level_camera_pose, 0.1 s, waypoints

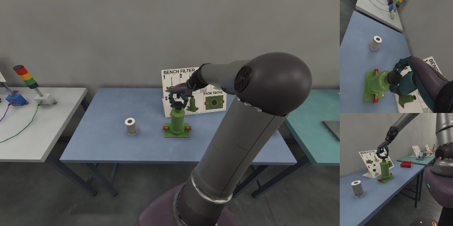R 43 520 547, 1 100 0, -85 1 53, 42, tips 14 18 124, 24 75 125, 6 75 125, -10 42 56, -22 41 51. Base. Camera 742, 0 73 68, 100 0 0
R511630387501600500415501553042t500500500i500500500m500500500r500500500l500500500 B500500500

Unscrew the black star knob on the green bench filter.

R511630387500600500403500474028t504538487i498480495m500482494l500501500 B500499500
